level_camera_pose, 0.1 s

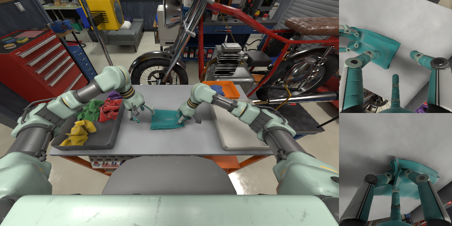R 68 577 393, -32 95 -1, -95 -32 -1, 10, tips 0 -8 145, 12 9 146, -13 8 147. L -135 478 361, 26 97 1, -62 17 -77, 75, tips 0 45 147, 39 -23 147, -39 -22 147. Base. Head 0 52. Camera 1487, 0 79 61, 100 0 0
R517644348468595499405468499010t500500500i500500500m500500500 L466619340526597501438517423075t500500500i500500500m500500500 B500500500 E500500

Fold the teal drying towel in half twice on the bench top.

R517640348460592499408460499012t500519488i475483482m527484480 L466620340526597501438517423074
